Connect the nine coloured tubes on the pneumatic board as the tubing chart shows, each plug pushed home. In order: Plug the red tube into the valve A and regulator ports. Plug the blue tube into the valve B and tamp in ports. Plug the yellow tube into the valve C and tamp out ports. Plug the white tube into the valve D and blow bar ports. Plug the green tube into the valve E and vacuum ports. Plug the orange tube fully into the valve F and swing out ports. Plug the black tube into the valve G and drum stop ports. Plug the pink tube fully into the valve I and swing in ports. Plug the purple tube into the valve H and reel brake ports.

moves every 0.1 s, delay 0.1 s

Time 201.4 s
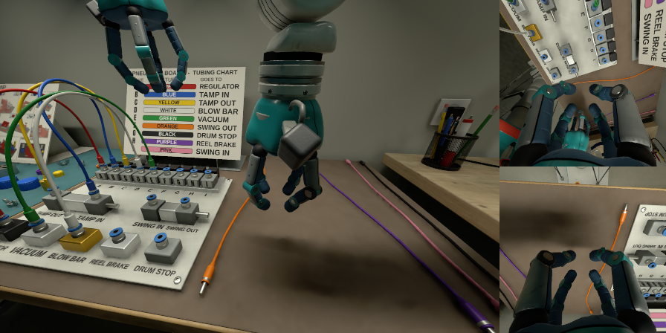C525 R507534297498600501437498577032t500477623i522500623m500523623r477500623e570445292 L464500326507600503472499596032t500522623i523500623m500477623r477500623e401465289 E500525

R484502492482501502500 L511502526508514508500
R484503493482501502500 L511503526508514508500
R485504494483502503500e492525506 L510504526508514508500
R484503493482502503500 L510503526508514508500
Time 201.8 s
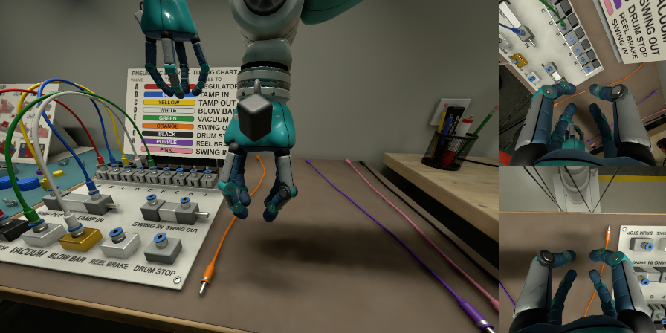C525 R500536293495596474438517577032t500477623i522500623m500523623r477500623e568456296 L468502339496599514494485599032t500522623i523500623m500477623r477500623e412463293 E500525

R484502493482501503500 L511502525508514508500
R484504493482501502500 L511503525508514508500
R484504493482502502500 L510503526508514508500
R484504493483502503500 L510503526508514508500
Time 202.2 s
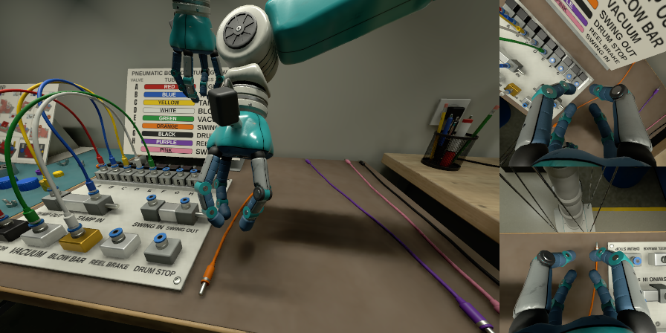C525 R493538290491585449439536571032t500477623i522500623m500523623r477500623e562469297 L472504351488596527517475595032t500522623i523500623m500477623r477500623e422463294 E500525

R484505493483501503500 L510503525508514508500
R485508493484501502500 L510503524508513508500
R488514495487501501500 L508502520507510506500
R492519497491501501500 L505501514505507504500
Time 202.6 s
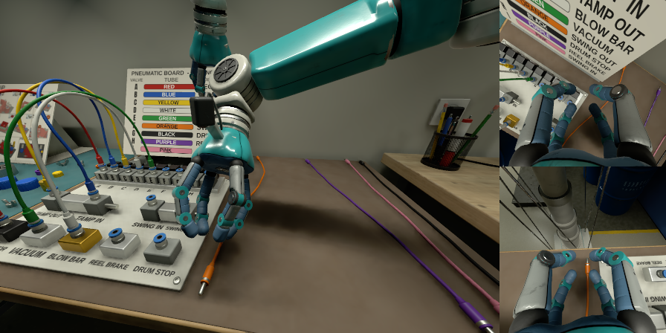C525 R486541287487570429439550561032t500477623i522500623m500523623r477500623e554482295 L476505363484590540539469587032t500522623i523500623m500477623r477500623e430463295 E500525

R496520499495501501500e488519495 L502500507503504502500
R498517500e492512496 L501499502
R500509500500500500500e495506498 L501498499500501500500
hold
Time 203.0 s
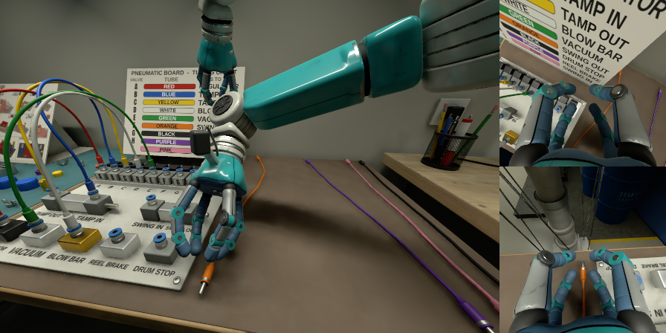C525 R484549287486564425439554558032t500477623i522500623m500523623r477500623e551488293 L477506366483588544544467584032t500522623i523500623m500477623r477500623e432463295 E500525

hold
hold
R499506500500499500500
R499513499 L500499499
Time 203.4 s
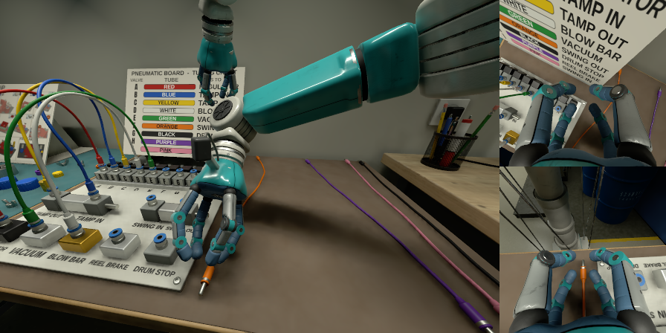C525 R484549287486564425439554558032t500477623i522500623m500523623r477500623e550489293 L478506366484589543544467583032t500522623i523500623m500477623r477500623e432463295 E500525

R499516499500499500500
R500516499
R500514499500499500500
R500510499
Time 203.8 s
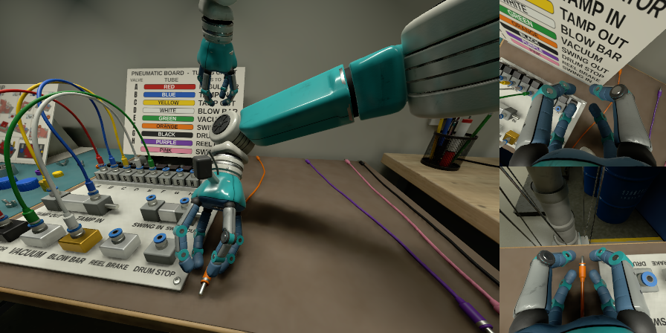C525 R484557287487564424438554557030t500477623i522500623m500520623r477500623e547494291 L478506366484589543544467583032t500522623i523500623m500477623r477500623e432463295 E500525

R499506499m500504501
Rm500506502
Rm500508502r497500501
Rm500509502r496500502
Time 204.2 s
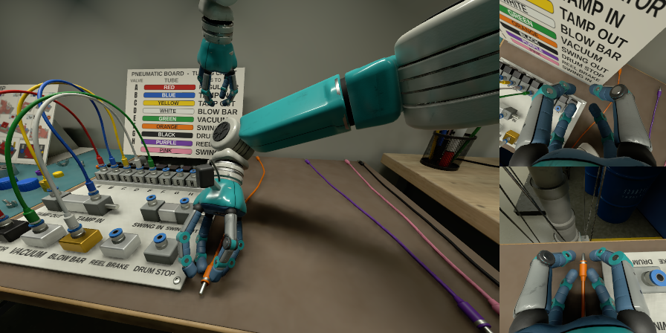C525 R484558287487564424438554556026t500477623i522500623m500517622r481500622e546495291 L478506366484589544544467583032t500522623i523500623m500477623r477500623e431464295 E500525

Rt500504500i496500500m500504502r501500502
Rt500505500i495500500r502500501
Rt500505500i495500500m500503501r503500501
Rt500505500i495500500m500504501r503500501
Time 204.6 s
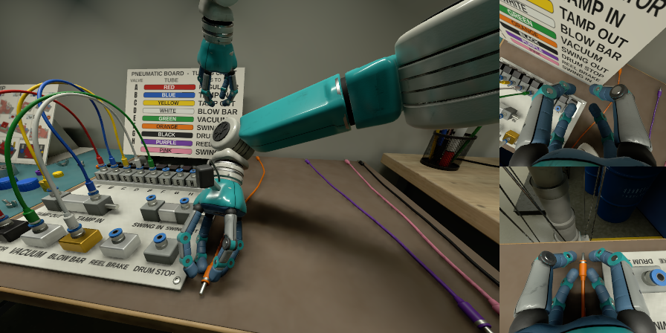C525 R484558288487565425438554557021t500481623i519500623m500516622r483500622e546495290 L478506366484589543544467583032t500522623i523500623m500477623r477500623e431464295 E500525

Rt500505500i495500500r498500501
Rt500505500i495500500
Rt500505500i494500500
Rt500505500i494500500
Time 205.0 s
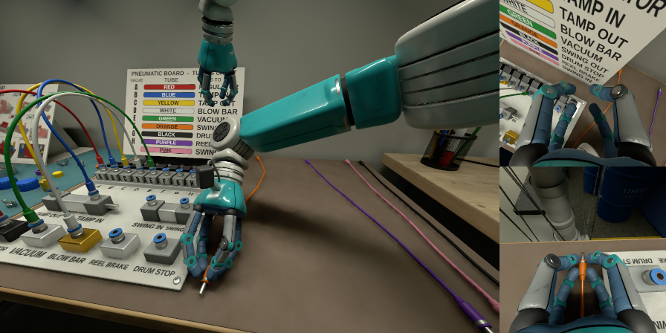C525 R484558288487565425438554557015t500487623i514500624m500515622r484500623e546495291 L478506366484589543544467583032t500522623i523500623m500477623r477500623e431464295 E500525

Rt500505500i494500500
Rt500505500i494500500
Rt500505500i494500500
Rt500505500i494500500
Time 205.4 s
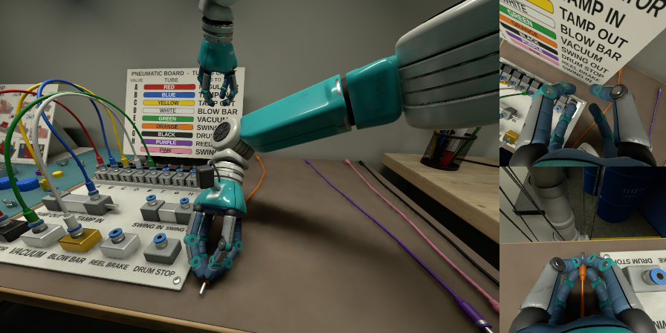C525 R484558288487565425438554557010t500492624i508500624m500515622r484500622e546495291 L478506366484589543544467583032t500522623i523500623m500477623r477500623e431464295 E500525

Rt500503498i494500496m500499500r503500499
Rt500507495i487500492m500492497r510500496
Rt500512491i480500485m500485492r517500491
Rt500515489i478500483m500482489r520500488
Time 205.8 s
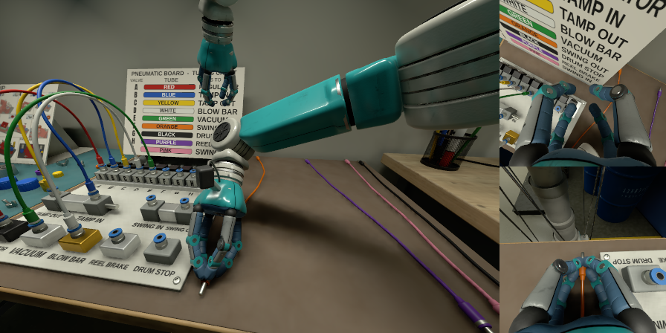C525 R484559288487565425438554557006t500494623i506500624m500514621r485500622e546495290 L478506366484589543544467583032t500522623i523500623m500477623r477500623e431464295 E500525

Rt500514490
Rt500513491
hold
hold
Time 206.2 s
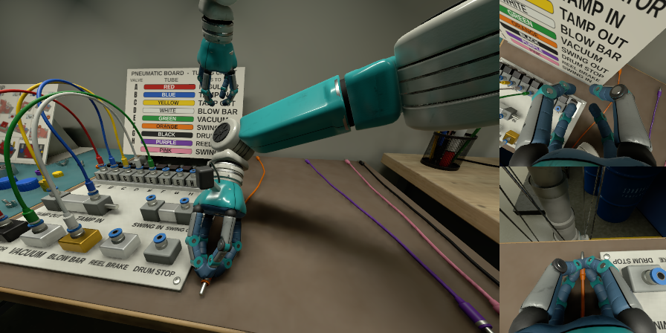C525 R484559288487564425438554557004t500496622i505500623m500513621r486500621e546495290 L478506366484589543544467583032t500522623i523500623m500477623r477500623e431463295 E500525

R499500497
R499497497
R499494497 L500500499
R499491495502499502500 L503504500502501500500
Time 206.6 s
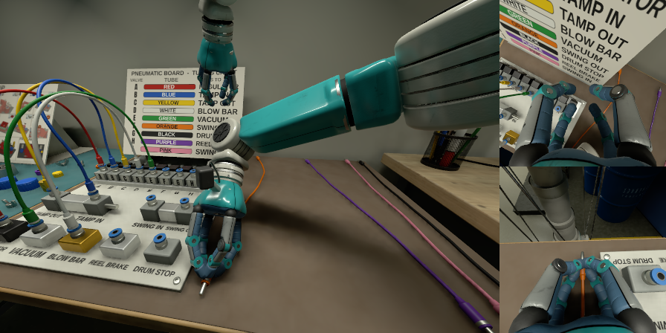C525 R484558287487564424438554556004t500496622i505500623m500513621r487500621e547495290 L478506366484589543544467583032t500522623i523500623m500477623r477500623e432463295 E500525

R499489492504499504500 L508510501504503500500
R500490488506499507500 L515520502506507501500
R500493484507499510500e524487509 L519528503507509501500
R499494481509498512500e524487508 L523533504509510501500
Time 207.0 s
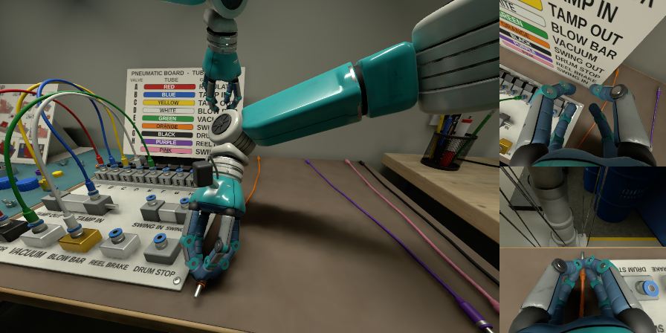C525 R484555283483568429433545559004t500496622i505500623m500513621r487500621e555490294 L482513367486585550550462578032t500522623i523500623m500477623r477500623e433469296 E500525

R499494480510498512500 L525534505510511501500e510519500
R499494479510498512500 L525535505510511501500e512519499
R499495479510497513500 L525535505510511501500
R499496479510497513500 L524536505510511501500
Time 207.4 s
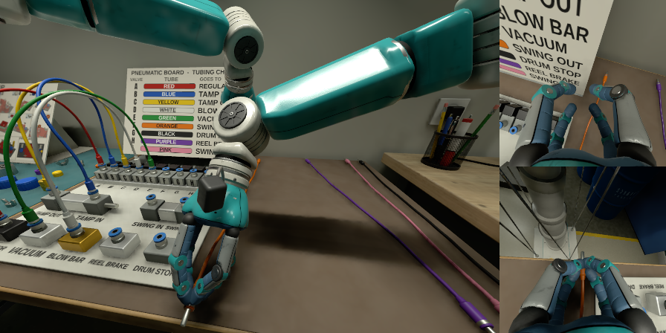C525 R483553275472574439425523561004t500496622i505500623m500513621r487500621e565485296 L493528370494577563562454563032t500522623i523500623m500477623r477500623e438477295 E500525

R499496479510498512500 L524535505510512501500
R499496480509498511500 L522533505510511501500
R499496483508498510500 L519530506508509501500
R499497489506499507500 L513524505505506501500
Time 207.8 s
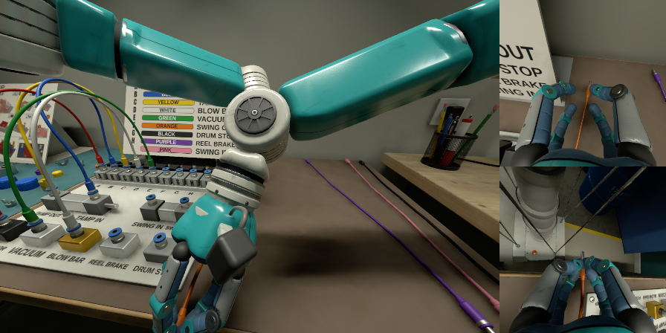C525 R482552267461576448420500560004t500496622i505500623m500513621r487500621e571483297 L503543373504567574572447545032t500522623i523500623m500477623r477500623e446488293 E500525

R500498494503499504500 L507516504504503500500
R500498497 L503508502
L501501500
hold
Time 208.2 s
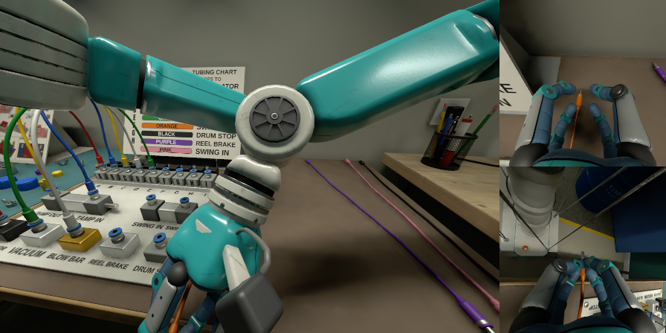C525 R482551265457576451420493559004t500496622i505500623m500513621r487500621e572483297 L506550375507564576574446539032t500522623i523500623m500477623r477500623e450492291 E500525

hold
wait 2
R500500499
hold
hold
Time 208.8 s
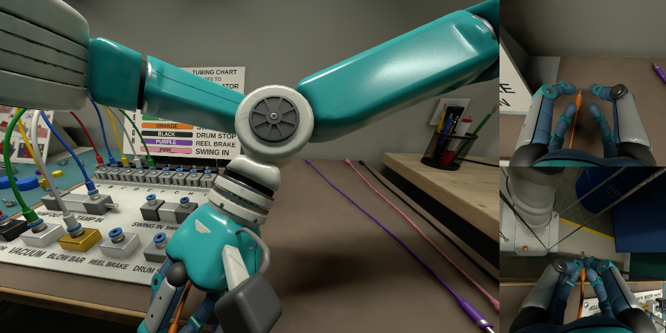C525 R482552265457576450420494559004t500496622i505500623m500513621r487500621e572483297 L506550375506564576574446539032t500522623i523500623m500477623r477500623e449492291 E500525

hold
L497504502500505500500
L495509505500509500500
L495514506500509500500
L497515504500507500500
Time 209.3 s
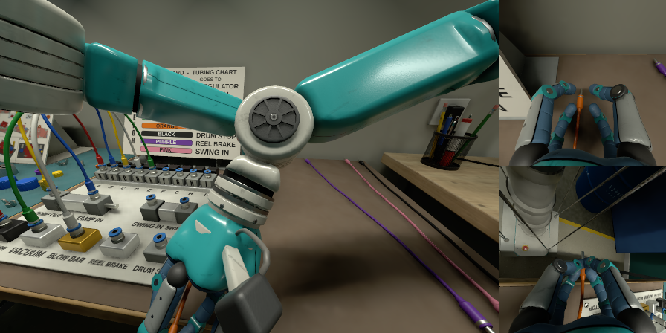C525 R482552265457576450420494559004t500496622i505500623m500513621r487500621e572483296 L505553377513564576577446533032t500522623i523500623m500477623r477500623e447494291 E500525

L499513501
L500509499
L501504499
Lr499500501
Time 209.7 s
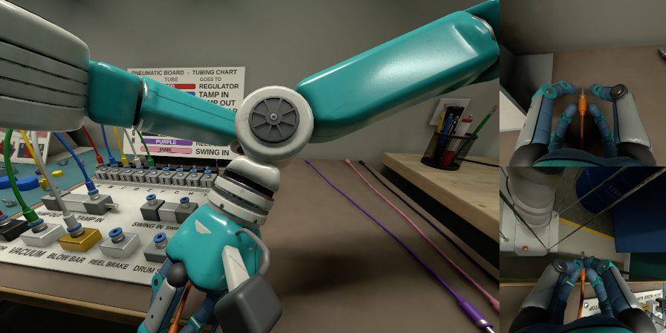C525 R482552265457576451420494559004t500496622i505500623m500513621r487500621e572483297 L505557378516564575579446529030t500522623i523500623m500479623r479500622e448497290 E500525

hold
L500503499
Lt500499500i499500500m500498501
Lt500495500i495500500m500503501r503500501
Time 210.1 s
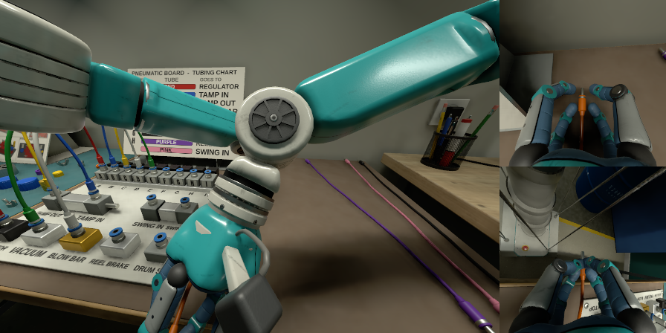C525 R482552265457576451420494559004t500496622i505500623m500513621r487500621e572483297 L505558378516564575579446529029t500522623i523500623m500479622r479500622e448497290 E500525

L500503499
Lt500495500i495500500m500503501r503500501
Lt500495500i495500500m500504501r504500501
Lt500495500i495500500m500499501r504500501
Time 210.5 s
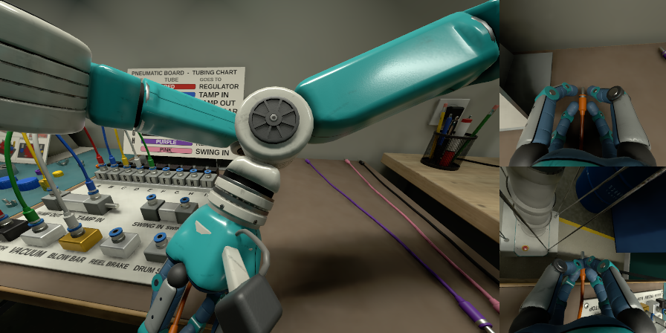C525 R482552265457576451420494559004t500496622i505500623m500513621r487500621e572483297 L505558378516564575579446530020t500517623i518500623m500484623r483500623e448497290 E500525

Lt500495500i495500500m500498500r499500500
Lt500495500i495500500
Lt500495500i495500500
Lt500495500i494500500
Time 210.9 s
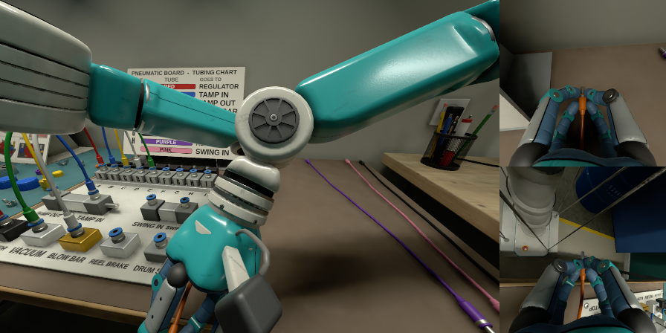C525 R482552265457576451420494559004t500496622i505500623m500513621r487500621e572483297 L505558378516564575579446529013t500511623i513500623m500484622r485500623e448497290 E500525

Lt500494500i494500500
Lt500495500i494500500r498500501
Li495500499m500498501r499500501
Lt500495496i492500495m500504498r505500498
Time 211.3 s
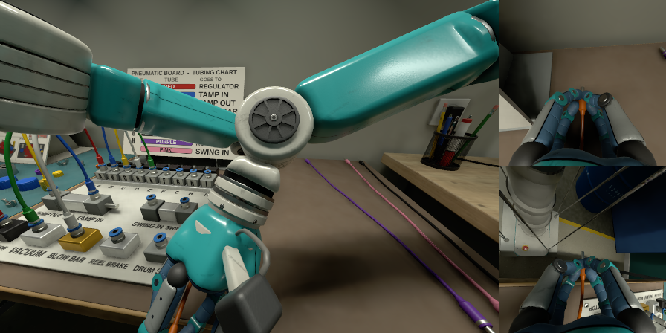C525 R482552265457576451420494559004t500496622i505500623m500513621r487500621e572483297 L505558378516564575579446530009t500506624i508500625m500484622r484500622e449497290 E500525

Lt500490492i484500489m500512494r513500493
Lt500485489i478500483m500520489r520500488
Li478500484m500519489r520500488
hold
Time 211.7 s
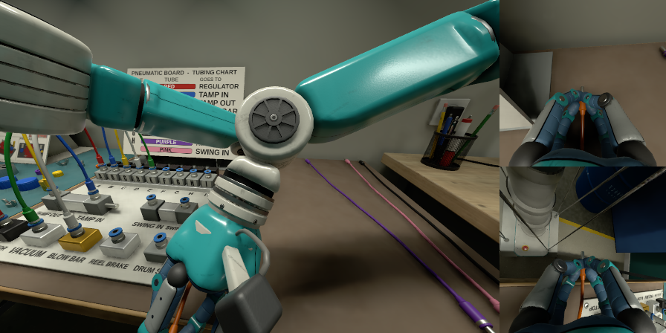C525 R482552265457576451420494559004t500496622i505500623m500513621r487500621e572483297 L505558378516564575579446530004t500504622i506500623m500486621r487500621e449497290 E500525

hold
hold
hold
R500496500 L500495497
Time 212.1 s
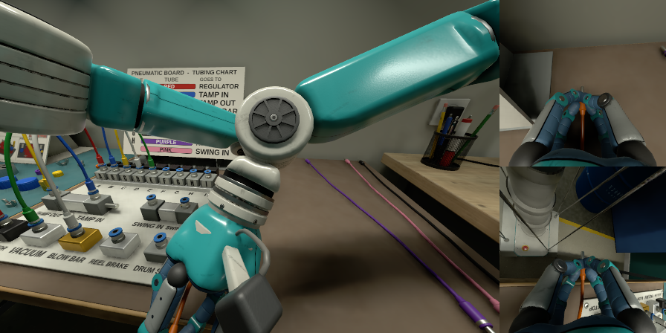C525 R482552265457576451420494559004t500496622i505500623m500513621r487500621e572483297 L505558378516564575579446530004t500503622i506500623m500486621r487500621e449497290 E500525

R501491500 L499488493
R501487500502500500500 L497479490499499499500t500490493i482500488m500515492r515500492
R501484500503499501500 L497473487497497498500t500492495i485500490m500512494r512500494
R501486501505498501500 L497474488494495496500
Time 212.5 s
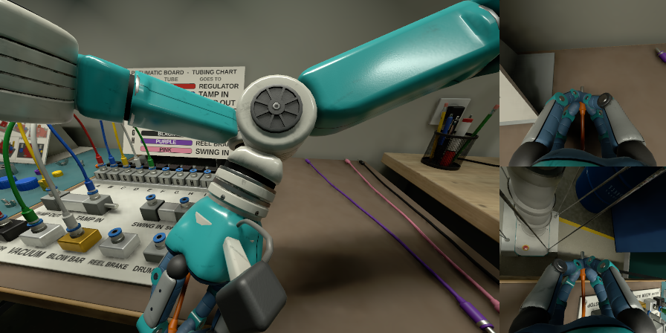C525 R482548265457576452420492559004t500496622i505500623m500513621r487500621e572479297 L504553375516565574578446531004t500503622i507500623m500486621r487500621e441492293 E500525

R502489503508496501500 L497479492491493493500
R503492505509495502500e500480501 L497483495489491492500
R503493505510495502500e498483500 L497486496487490491500
R503494504510496502500e500483500 L498487497487490491500
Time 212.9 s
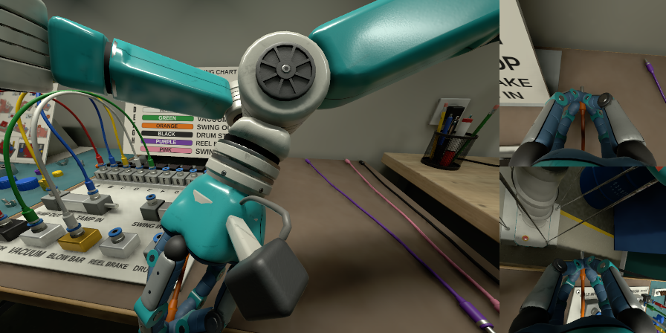C525 R484544267458580458417484553004t500496622i505500623m500513621r487500621e572471297 L503545371515573566567444548004t500504622i507500623m500486621r487500622e438486294 E500525

R503494504510496502500e500485500 L498486498488490491500
R504495504511495501500e498485499 L498489497487490491500
R503494505511495501500e498484499 L497487499487490491500
R503495504510495502500e497485498 L497489498487490492500
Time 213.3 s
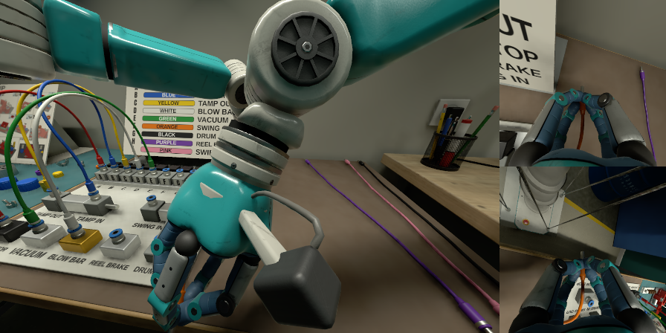C525 R485542270458585469414474543004t500496622i505500623m500513621r487500621e572465297 L502540370517583553551446567004t500504622i507500623m500486621r487500622e439485294 E500525

R503494504510495502500e498484498 L497487498488490492500
R504494504511495502500 L498488497488490491500
R503494505511495502500 L498486498488490491500
R503495504510495502500 L497488498488490491500
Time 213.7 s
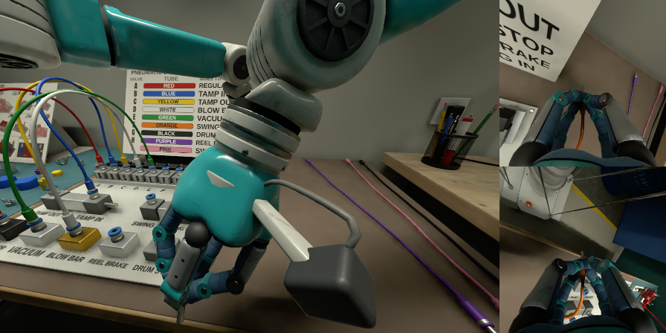C525 R486540272458588479412465532004t500496622i505500623m500513621r487500621e571458296 L500536370521589540533455583004t500504622i507500623m500486621r487500622e441482294 E500525

R503495504510495501500 L497488498487490491500
R503494505510496501500 L497488498487490491500
R503494504511496502500 L497488497488490491500
R504494505511495502500 L496487495488489492500
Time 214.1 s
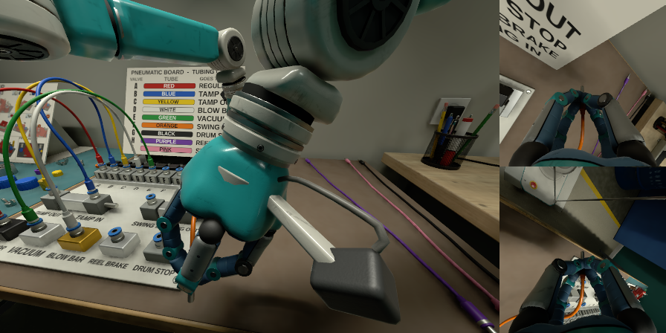C525 R487538275456589489411459520004t500496622i505500623m500513621r487500621e571453295 L499531369529592527514469594004t500504622i507500623m500486621r487500622e444480294 E500525

R505494507510495502500 L494486492488489492500
R507493512509495501500 L492484486490488492500
R508492517509495501500 L488483478491486493500
R509491520509495501500 L484481472491485494500e450500501
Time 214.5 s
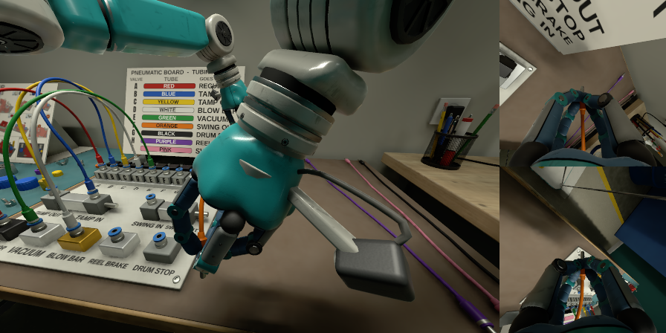C525 R490536280455589499411455507004t500496622i505500623m500513621r487500621e575449294 L497525364536592517493484598004t500504622i507500623m500486621r487500622e433480295 E500525

R512491522509495502500 L483479467491485494500t500490494i482500489m500514493r515500492e449498497
R513491523508496502500 L483479465492485494500t500489493i480500487m500516491r517500491
R512491524508496501500 L483479465492484495500t500487492i478500485m500518490r518500489
R511490524509495501500 L482479466491484495500m500518489
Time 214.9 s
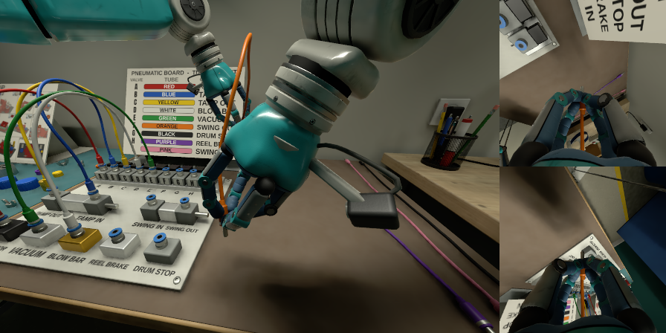C525 R495533290452587507412452495004t500496622i505500623m500513621r487500621e582446292 L490517350541590515470497595004t500503621i507500623m500486621r487500621e413480293 E500525

R512489524509495501500e513491494 L482478466492485494500t500488492
R513490524508495501500e512492494 L482478466492485494500
R512490524508495502500e512493494 L482478465491484494500
R512491524508496502500 L482479466491484495500
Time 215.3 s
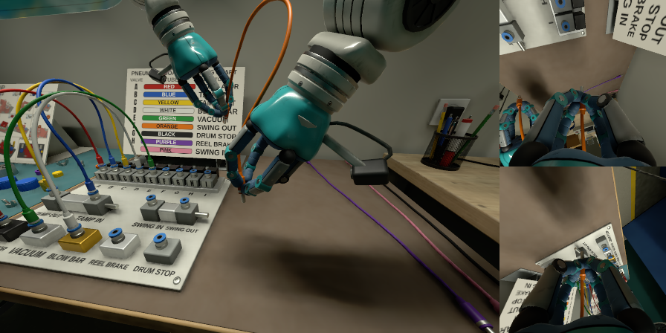C525 R500529301450585514414452482004t500496622i505500623m500513621r487500621e588443289 L482508336545588515449512585003t500502621i507500623m500486621r487500621e398478288 E500525

R512490523509496501500 L482479467492485495500
R512490523509495501500 L482478467492485494500
R511490524508495502500 L483478467492484494500
R511490523508496502500 L483479468492485495500
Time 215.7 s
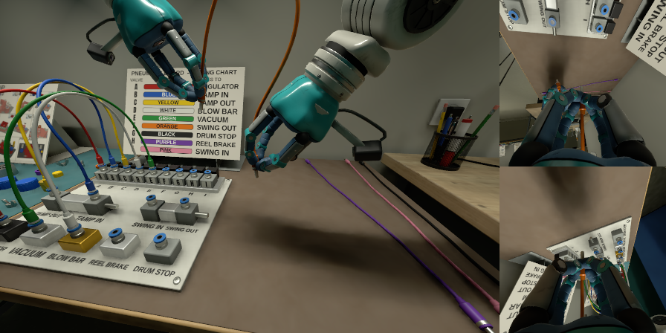C525 R505526312446582521417453470004t500496622i505500623m500513621r487500621e593441287 L474500321549586516432526568003t500502621i507500623m500486621r487500621e385476281 E500525

R511491522508496501500 L484480469492486495500t500491494i481500488m500515492r515500492e476487482
R509492518506496501500 L487483474493488496500t500492495i483500489m500513493r513500493
R507494512505497501500 L491487481495492497500
R504496507 L495492489498496498500t500493495i484500490m500512494r512500493
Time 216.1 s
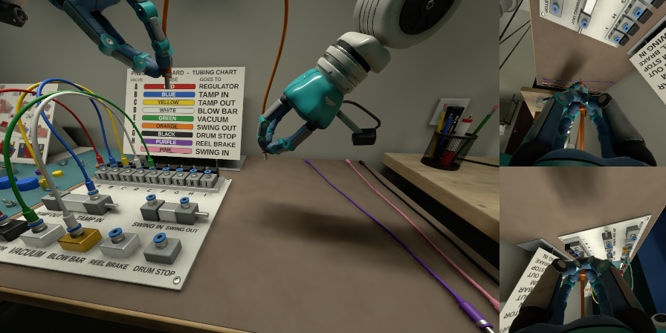C525 R509523321443578526420455461004t500496622i505500623m500513621r487500621e596440286 L468492309551584517422537550003t500503621i507500623m500486621r487500622e377471274 E500525

R502497503 L499496496499498499500
L500498499
hold
hold
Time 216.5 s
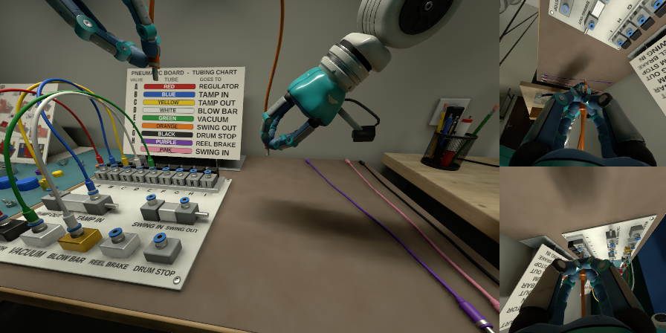C525 R510522323443577527420455459004t500496622i505500623m500513621r487500621e596440285 L467491308552584517421539548004t500503621i507500623m500486621r487500621e376471274 E500525

hold
hold
R500498498
hold
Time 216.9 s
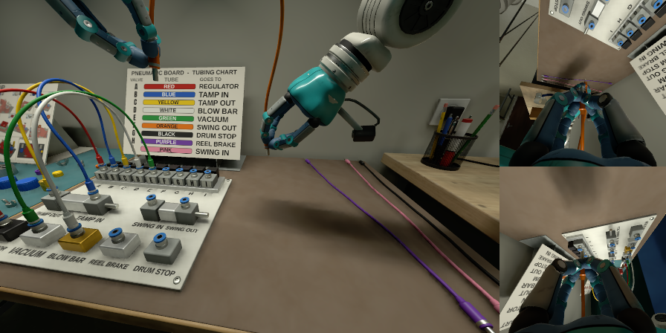C525 R510522323443577527420455460004t500496622i505500623m500513621r487500621e596440285 L467491308552584517421539548004t500503621i507500623m500486621r487500621e376471274 E500525

hold
hold
B500500506
B501500520
